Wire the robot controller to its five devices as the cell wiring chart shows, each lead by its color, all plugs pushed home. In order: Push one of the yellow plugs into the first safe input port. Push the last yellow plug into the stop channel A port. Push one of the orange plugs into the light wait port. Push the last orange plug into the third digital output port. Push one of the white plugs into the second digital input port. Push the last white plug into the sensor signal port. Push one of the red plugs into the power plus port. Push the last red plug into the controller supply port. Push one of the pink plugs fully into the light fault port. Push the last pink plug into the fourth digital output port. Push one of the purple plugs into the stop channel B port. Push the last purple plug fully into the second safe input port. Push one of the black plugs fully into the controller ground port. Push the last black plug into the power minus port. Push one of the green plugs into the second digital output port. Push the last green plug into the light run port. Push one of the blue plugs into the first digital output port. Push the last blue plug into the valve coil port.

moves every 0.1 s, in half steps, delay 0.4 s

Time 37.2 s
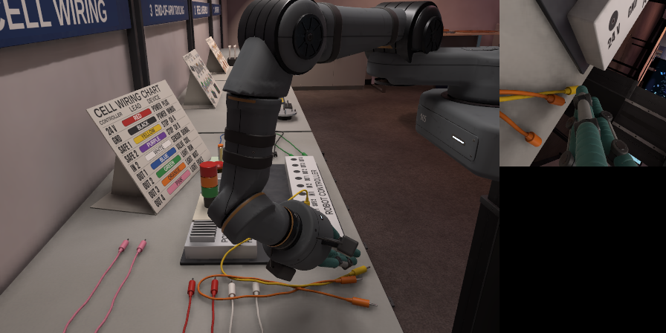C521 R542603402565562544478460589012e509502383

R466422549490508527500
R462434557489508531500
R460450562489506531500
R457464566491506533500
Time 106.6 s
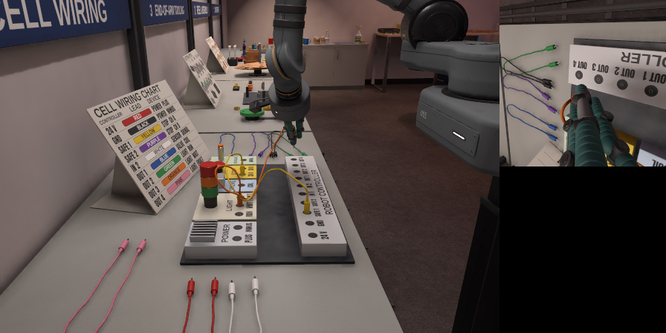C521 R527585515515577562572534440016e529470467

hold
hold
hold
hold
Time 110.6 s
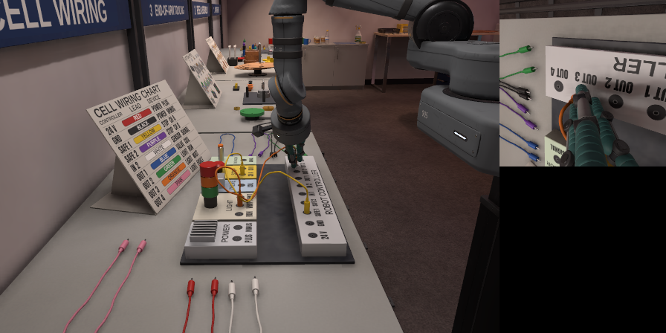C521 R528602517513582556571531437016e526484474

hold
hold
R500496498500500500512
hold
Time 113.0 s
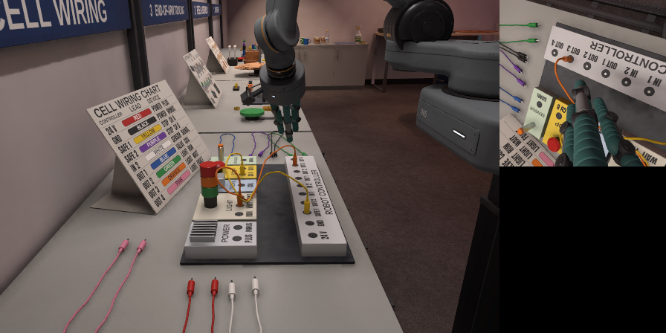C521 R520572491514585551589512456028e531454454

R484498449494468485500
R486498451494470485500
R485500453495470483500
R485500455497468483500
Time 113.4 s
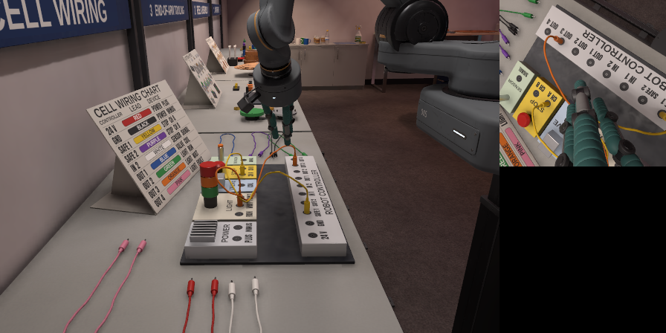C521 R516571479513586549598498478028e528452445

R487500455496468485500
R489498454496468485500
R491498456496468485500
R491500456497468483500
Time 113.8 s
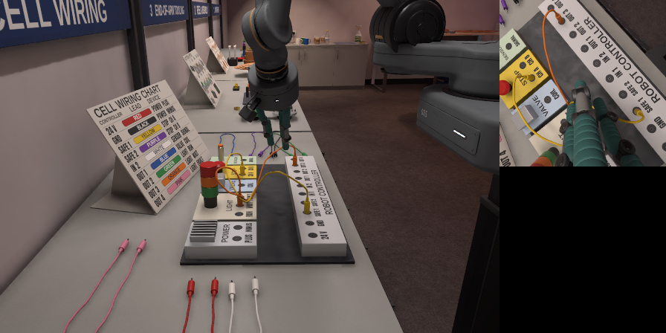C521 R513571467511586550599484506028e525452434

R491502456499468484500
R491500458498470486500e501504468
R493498458498468486500
R492498460498468486500
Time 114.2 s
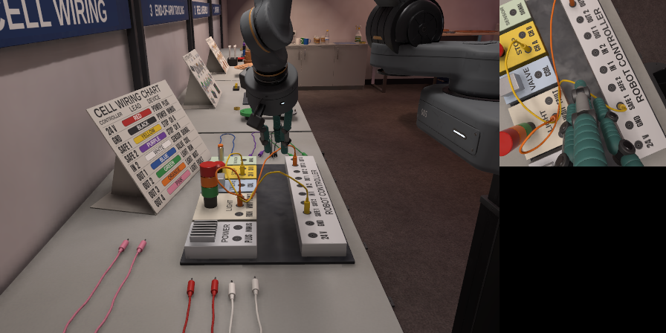C521 R511570458509586550593475528028e524451428

R493500458499468484500
R493500458501468484500
R492500460500468486500
R494500461500468486500
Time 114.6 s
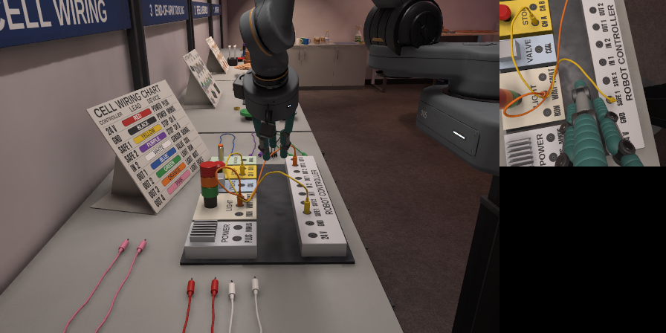C521 R509570449506586551579465550028e524452420

R496498463500468486500
R494498461502468486500
R494500461503468484500
R494500461503470484500
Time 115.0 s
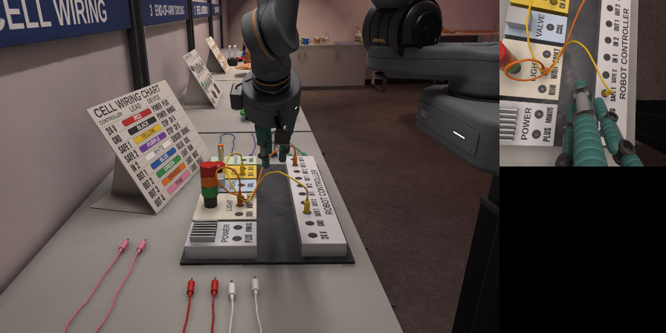C521 R507570439503585552560457567028e524452412

R494498463502468486500
R496498463502468486500
R496500461502468486500
R494500461504468486500
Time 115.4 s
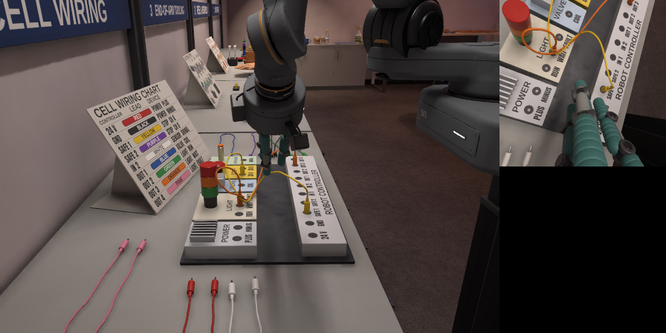C521 R506570431499584554536450578028e525453404

R494500461505468485500e508510473
R496500461505468485500e510508473
R496500463504468486500
R494500461504468486500
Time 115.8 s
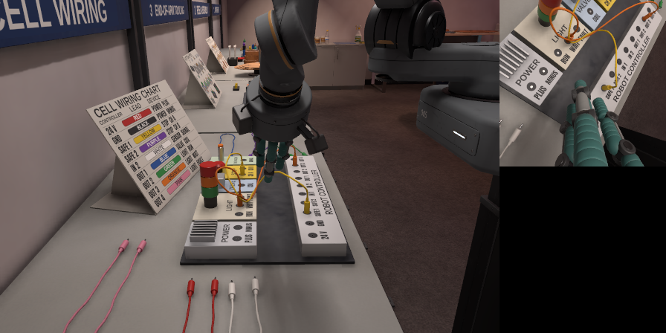C521 R505569422494583555510445583028e526453396

R495502459506468487500
R495502459506468487500
R496504461507468485500
R496506461507470485500
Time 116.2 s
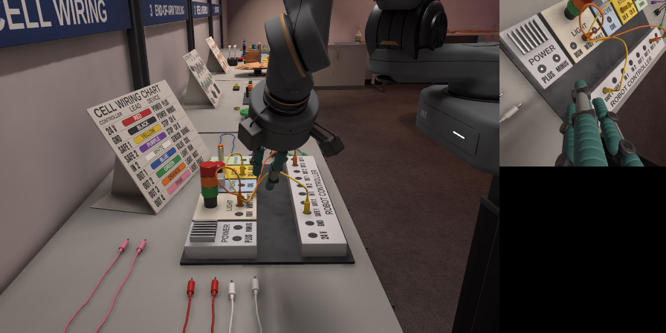C521 R504569412489582557480442579028e528455387

R497508459507470485500
R497510457507468485500
R497512457507468485500
R497516457508470485500
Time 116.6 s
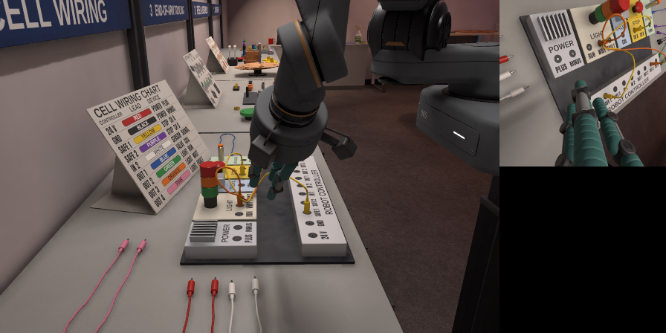C521 R503570404484580557458442570028e530456381

R497522457508470485500
R499526457509470483500
R499530457509470481500
R497536459509472481500
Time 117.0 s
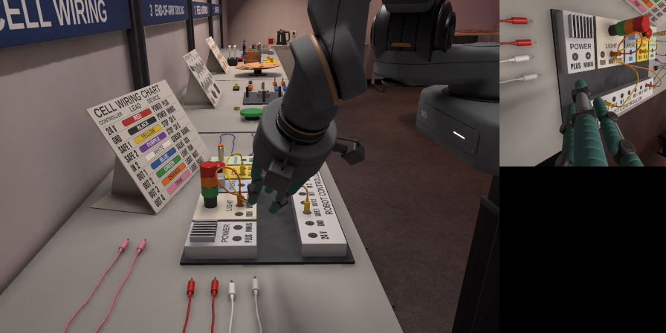C521 R503573395480579558436445554028e531459373

R494544461509472481500
R494554461509472479500
R496560463507478481500
R497564469507486483500
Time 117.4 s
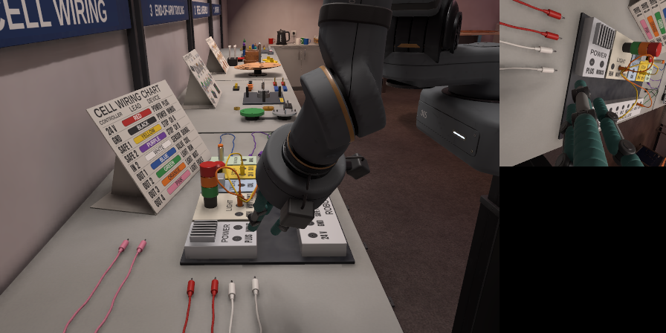C521 R502579386477578559419451533028e531466362

R498558477504492486500
R498542486501498492500
R499524494e492514485
hold
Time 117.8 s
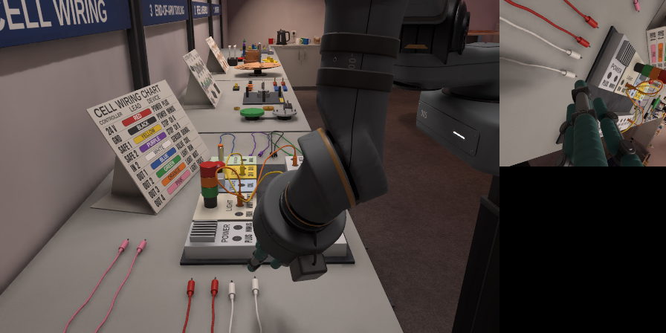C521 R501591377478576561408463514028e529478352

hold
hold
R500500500
R499504504502502500500
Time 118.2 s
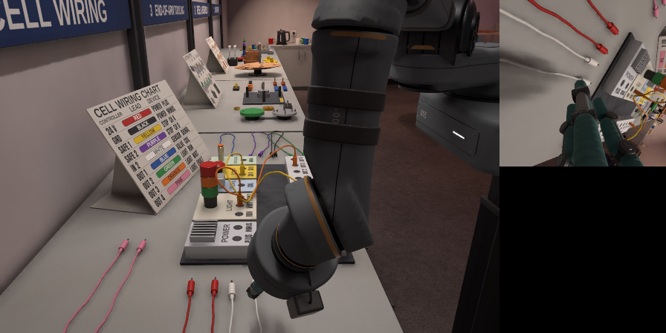C521 R501599375482576562406468512028e526488346

R498508512506502501500
R496516524510504502500
R494528538515506505500
R490534547521508505500
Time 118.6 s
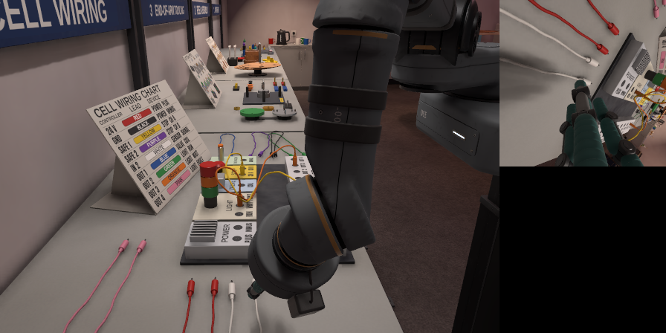C521 R501599375481576562406468512028e526487346

R490538551523508506500
R492534547521506507500
R494526538515504507500
R496520522508502503500
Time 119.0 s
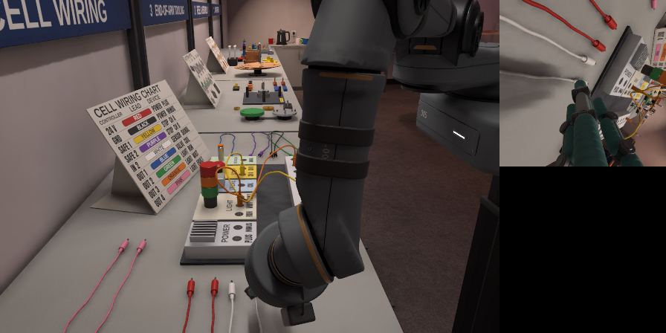C521 R500604381483569570407464512028e524495345

R499518508
R500512502500500500500
R500506500
hold
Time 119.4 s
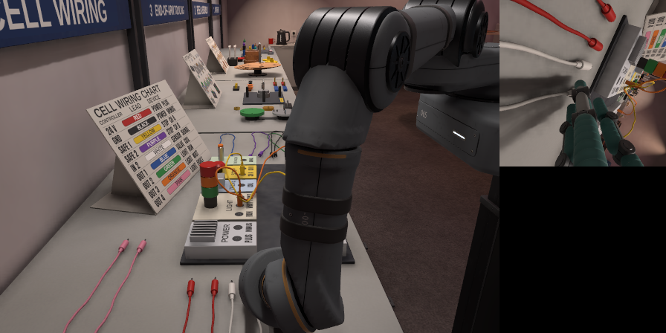C521 R498611391484558580409459512028e521510345

R500504500500500500500
R500504500500500500490
R500506500498500500490
R500506500498500500490
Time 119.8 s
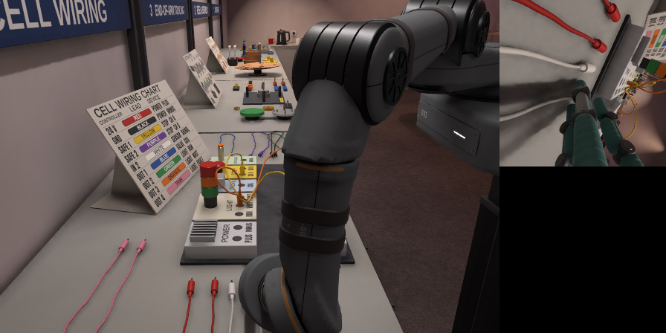C521 R498612391484557580410459511028e520514345

R500504500500500500489
hold
hold
R500500500500500500491
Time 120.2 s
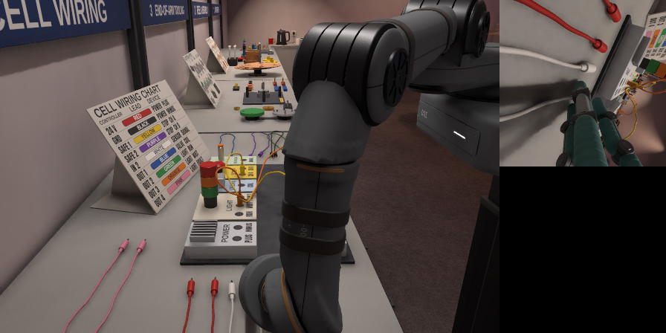C521 R498613391484558580410459512018e521514345

R500500500500500500491
R500500500500500500492
hold
hold
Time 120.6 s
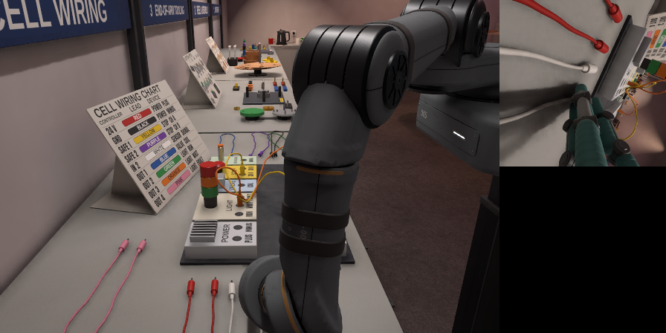C521 R498613391484557580409459511017e521514345

hold
R500492500498498502500
R500482500494498501500
R502472502490496500500
R501460506488496502500
R502448511481498503500
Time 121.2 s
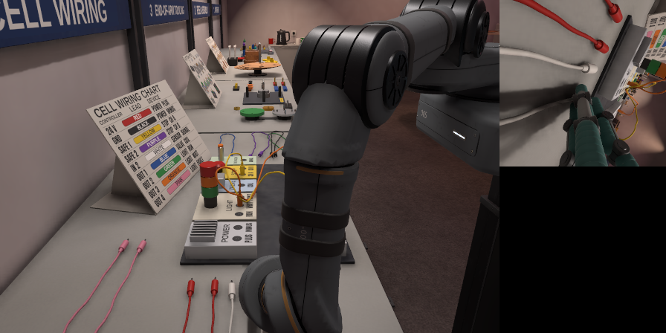C521 R498613391484557580409459511016e521514345

R501438516475498502500
R503434521471500501500e505380572
R502434525469502503500
R498438528467502505500
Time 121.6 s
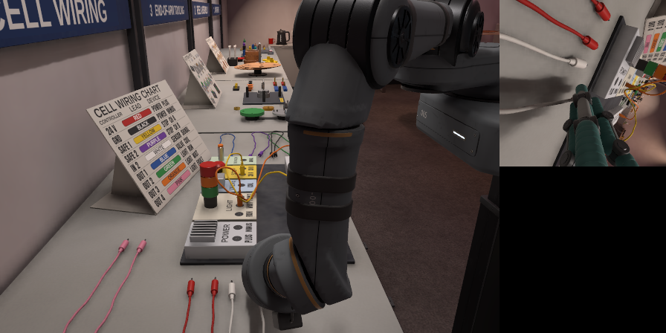C521 R498607392480563575410458511016e521503346

R492444527467502505500
R486450526467502505500
R479454527466504507500
R477458529466504507500
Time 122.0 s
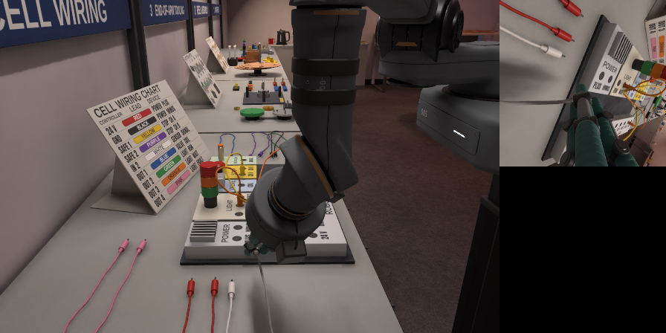C521 R499593395477577559411459519016e522477361

R475462530466504507500
R474464538466504507500
R476468549465502506500
R490474563465502502500
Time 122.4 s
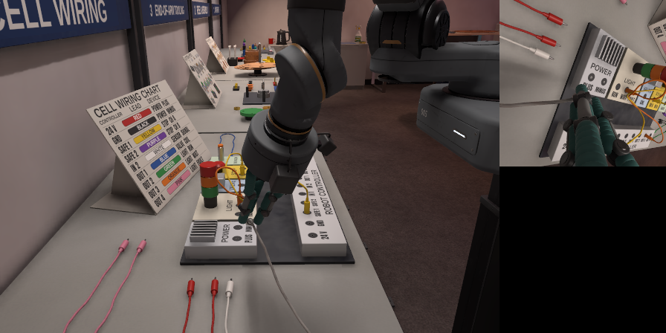C521 R496581401474589537413462531016e526458385

R503482580466502499500
R516492588468502497500
R529500594470502495500
R540502594473502494500
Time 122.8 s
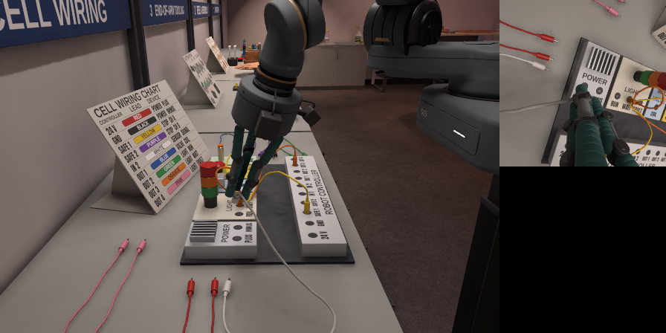C521 R490573410469594514416467543016e531448412

R544504590473504494500
R547504587472506496500
R555504586474506496500
R562502583476508496500
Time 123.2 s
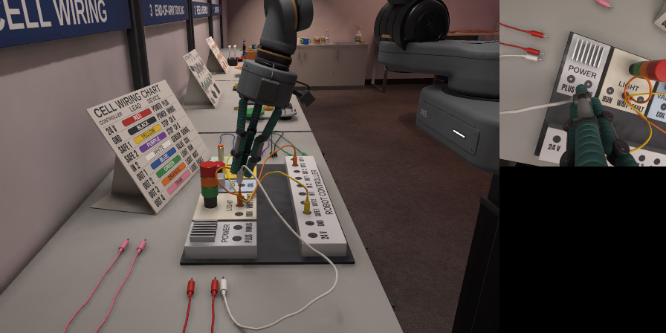C521 R493570428471595492416479550016e540447441

R564502579476510496500
R563504577476512496500
R560508579476512496500
R556518582480512497500
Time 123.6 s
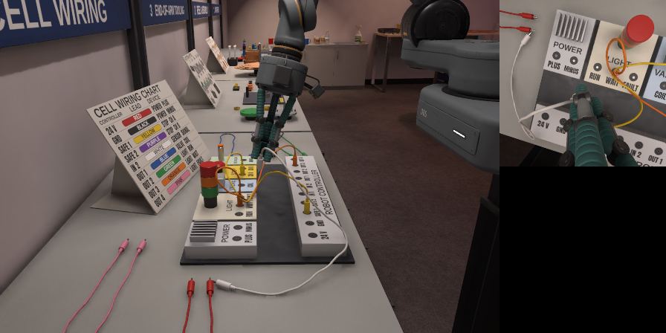C521 R504571448474593473418493556016e549449464

R549530583485510495500
R540546575486506496500
R534560566489504494500
R525566549495502495500
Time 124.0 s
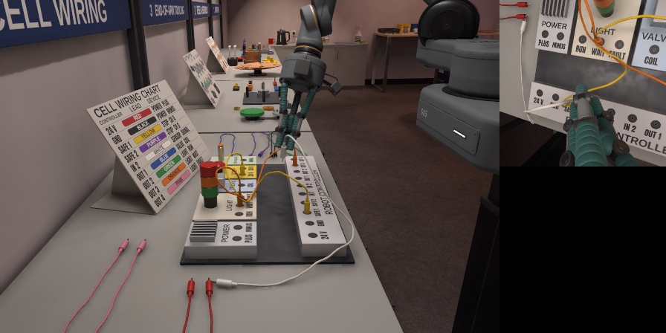C521 R517571466473587459422506563016e558453483

R517560533498500498500
R509546520500498498500
R504530511
R501516504
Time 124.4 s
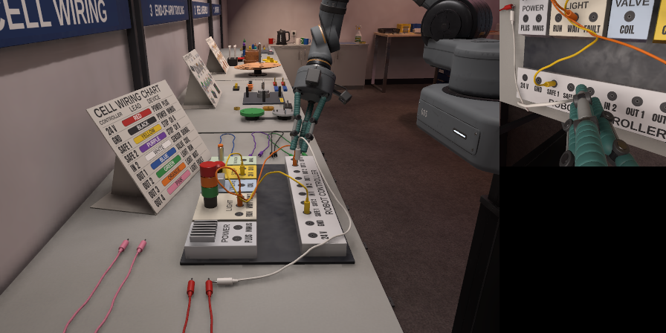C521 R527581483473582450426516565016e562466502

hold
R500500500500500500500
hold
hold
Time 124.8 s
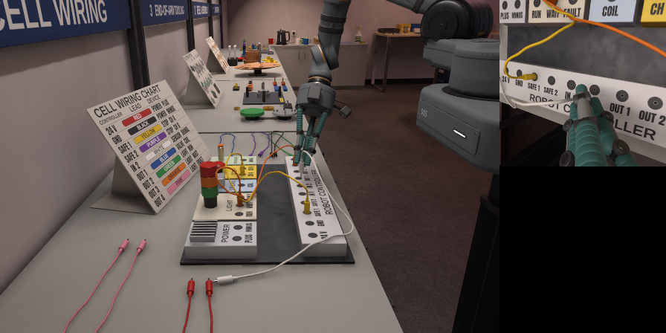C521 R530592488475582448426518564016e561476510

R496512499496500497500
R494524499494500497500
R496522499
R498514500
R500510500500500500500
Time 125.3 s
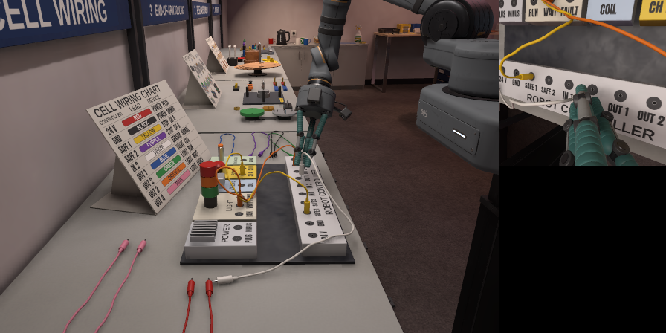C521 R530592488475582448426518565016e561476510

R500510500
R500512500
R500510500
R500508500
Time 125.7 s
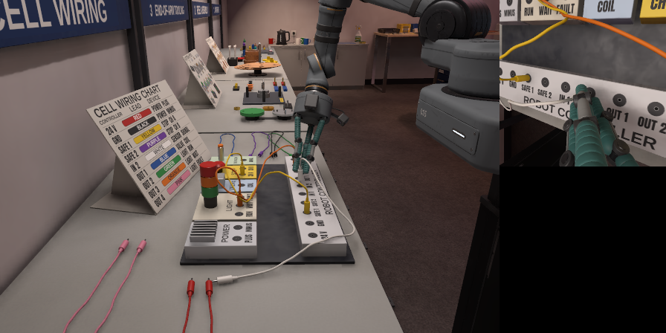C521 R529597488476581446426521564016e559481512

hold
hold
hold
R500506502
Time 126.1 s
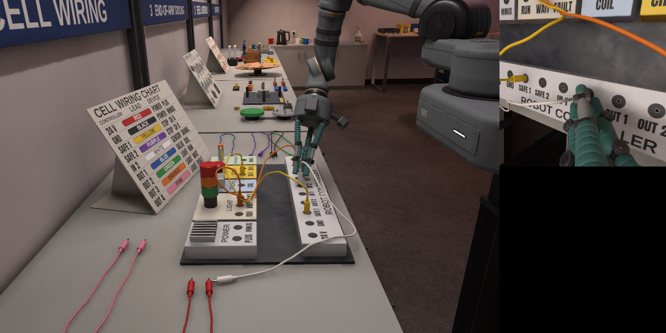C521 R529598488476581446426521564016e559483512

R500512502
R500514502
R500518502
R500520502
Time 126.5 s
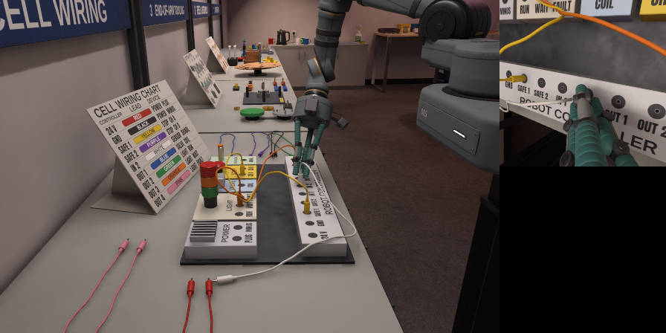C521 R529599488477581446426521564016e559484512

R500516502
R500514502
hold
hold
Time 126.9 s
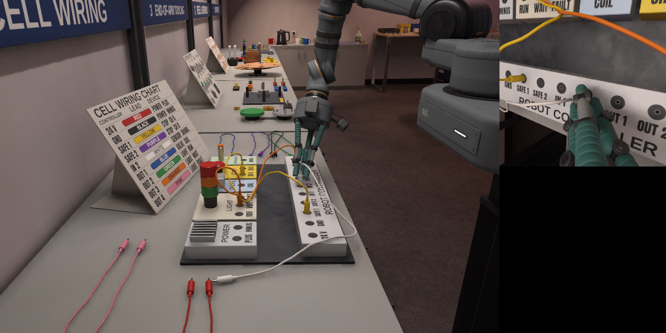C521 R529600488476580445426522564016e559486513

hold
R500502500
R500496500
R500494500
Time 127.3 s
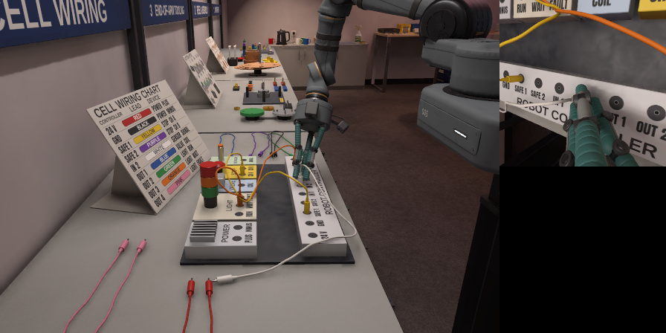C521 R529601488476580445426522564016e559487514

hold
hold
hold
R500494500500500500512
hold
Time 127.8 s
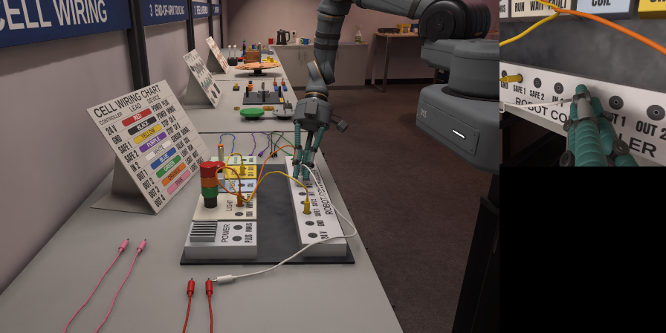C521 R529601488477581446426521564015e558485513

R500496500498500502500
hold
hold
R501494506
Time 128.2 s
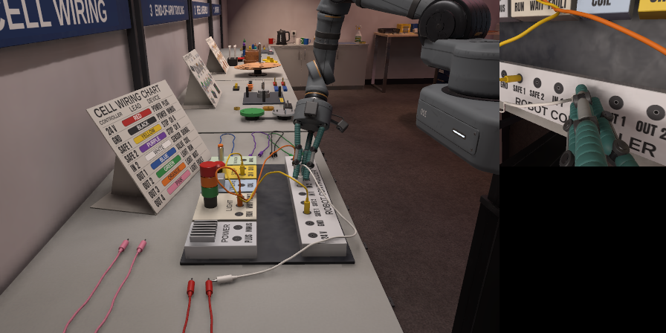C521 R529601488477581447426521564015e558485512

R506482513
R509468518
R511452522502502500500
R506434515506500501500
